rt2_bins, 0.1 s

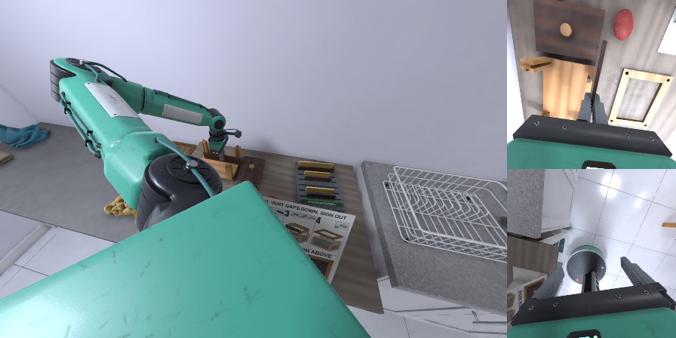R 429 -330 293, 0 0 -100, -34 -94 0, 110. L 281 658 167, 1 0 -100, -72 -69 0, 5. Base. Head 58 48. Camera 95 68 748, 35 57 -75, 85 -53 0

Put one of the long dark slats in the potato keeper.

0 128 128 128 128 128 128 0 118 138 127 128 128 128 255 128 128 128 128 128
